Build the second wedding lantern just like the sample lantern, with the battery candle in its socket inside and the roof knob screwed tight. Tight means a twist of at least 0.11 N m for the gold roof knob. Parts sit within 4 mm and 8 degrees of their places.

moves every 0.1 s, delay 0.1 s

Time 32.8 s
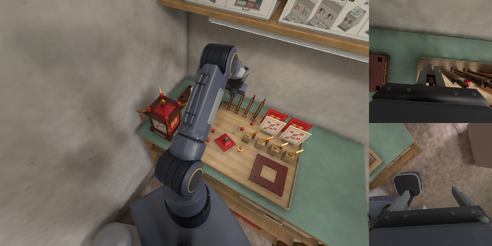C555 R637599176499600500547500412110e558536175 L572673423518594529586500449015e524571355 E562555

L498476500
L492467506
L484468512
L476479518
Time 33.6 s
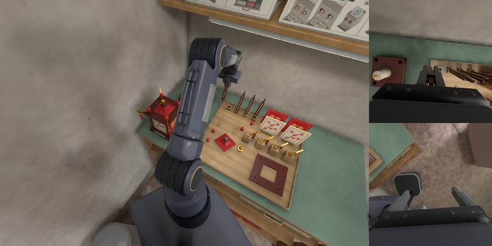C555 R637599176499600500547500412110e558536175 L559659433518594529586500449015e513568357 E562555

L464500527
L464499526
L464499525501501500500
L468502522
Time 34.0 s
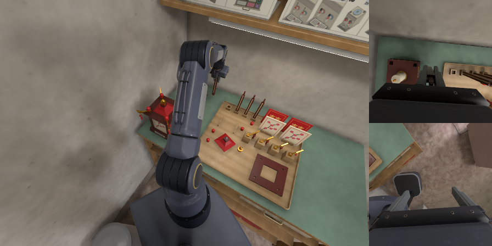C555 R637599176499600500547500412110e559536175 L546660443517594529586500449015e508571360 E562555

L474506517
L482506512
L489505507
L495502502
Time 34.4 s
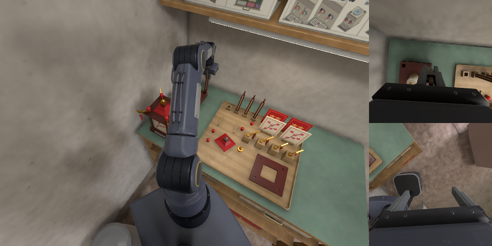C555 R637599176499600499547500412110e559536175 L535662451518594529585500448015e503577364 E562555

hold
L499498499
hold
hold
hold
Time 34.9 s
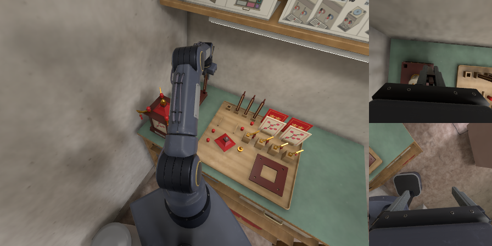C555 R637599176499600499547500412110e559536175 L534662452518594529585500448015e502578365 E562555

L499502499499500500500
L499505499
L499507499
L500505499
L500503499
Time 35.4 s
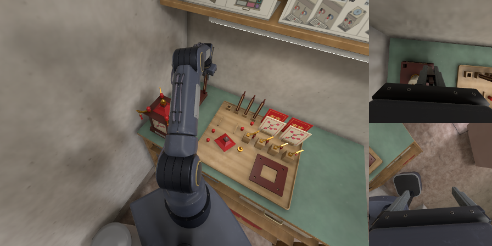C555 R637599176499600499547500412110e559536175 L534665452518594528585500448015e502579365 E562555

L500501499
L499501499
L499501499
L499502499
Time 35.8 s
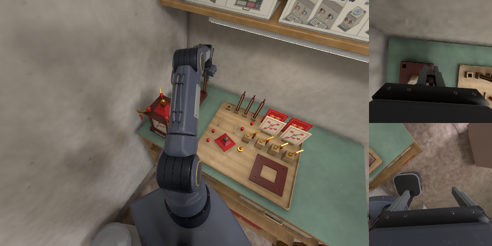C555 R637599176499600499547500412110e559536175 L534666452518594529585500448015e503580366 E562555

hold
hold
L499499499
hold
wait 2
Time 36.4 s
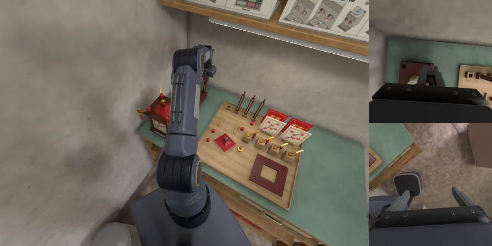C555 R637599176499600499547500412110e559536175 L534667452518594529585499448015e502580366 E562555

L500501499500500501500
L500503499
L499505499
L499505499
L499505499
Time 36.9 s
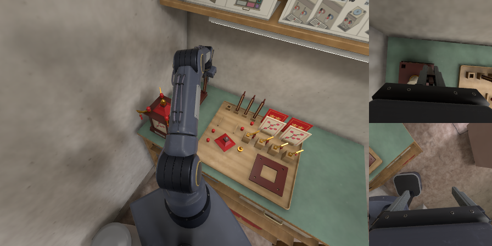C555 R637599176499600499547500412110e559536175 L534668452517594528585500448015e503581366 E562555

L499505499
L499504499
L499504499
L499504499
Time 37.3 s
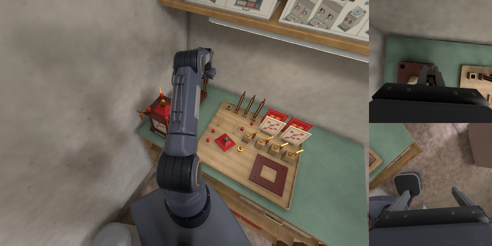C555 R637599176499600499547500412110e559536175 L534671452517594529585500448015e503582367 E562555

L500504499
hold
hold
hold
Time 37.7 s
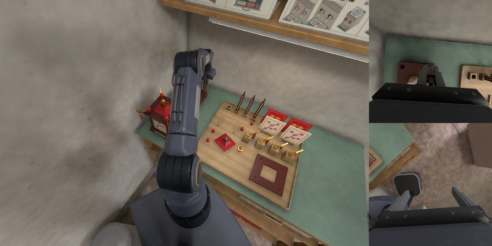C554 R637599176499600500547500412110e559536176 L534671452517594529586500448015e503583367 E562555

hold
hold
L499505499
L499507499
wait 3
L499504499
L499501499
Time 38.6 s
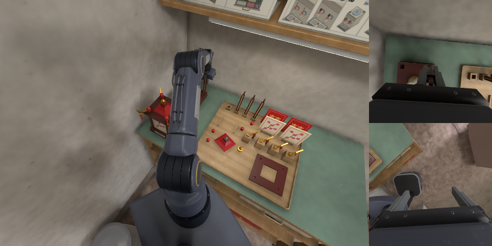C554 R637600176499600500547500412110e559536176 L534671452517594529586500448015e503583367 E562555

L499498499
L499496498
hold
hold
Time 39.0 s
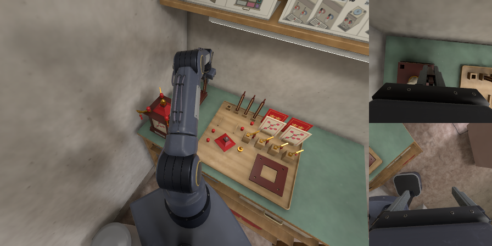C555 R637599176499600499547500412110e559536175 L534671451517594529585500448015e503582366 E562555

hold
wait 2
L499501499
L499503499499500500525
hold
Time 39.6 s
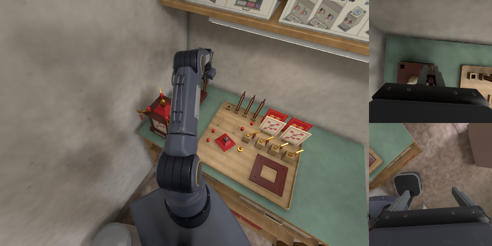C555 R637599176499600499547500412110e559536175 L534671452517594529585500448015e503582367 E562555

L499501499500500500500
L500500499
hold
hold
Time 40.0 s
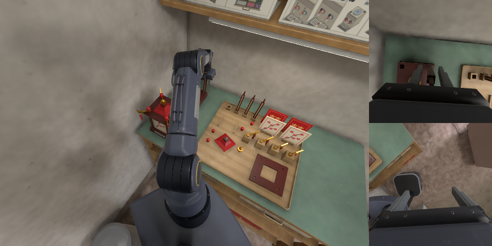C555 R637599176499600499547500412110e559536175 L534672452518594528586500448040e503583367 E562555

hold
hold
L497483494500501500500e493488495
L493467489500502500500
L491456486501503500500
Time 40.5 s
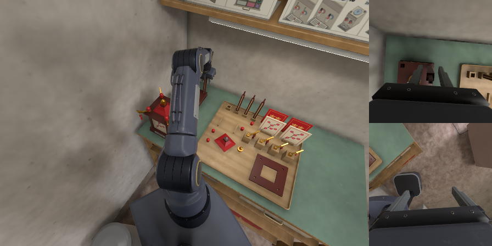C555 R637599176499600499547500412110e559536175 L533667450518594528585500447040e502581366 E562555

L493460485501505500500
L498471487500511499500
L502484488500516499500
L506492487500519499500
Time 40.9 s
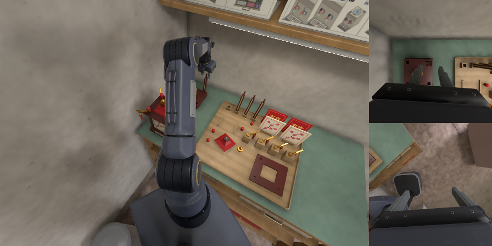C554 R637599176499600499547500412110e559536176 L531654445521594527579500438040e497569360 E562555

L512492485501520499500
L516493484500520499500
L518495483500520499500
L519496484501519499500
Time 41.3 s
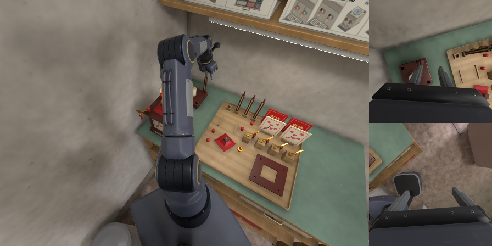C555 R637599176499600499547500412110e559536175 L538651439530593520556499417040e493568359 E562555

L520497483501520499500
L521497484501520499500
L520498485500520499500
L521498486500520499500
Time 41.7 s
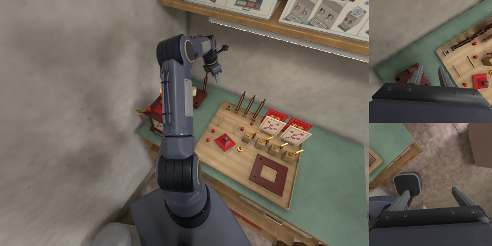C555 R637599176499600499547500412110e559536175 L546650433535593512533500406040e493568359 E562555

L520499486500519498500
L520500487500519498500
L520500488500519498500
L521501488500520499500
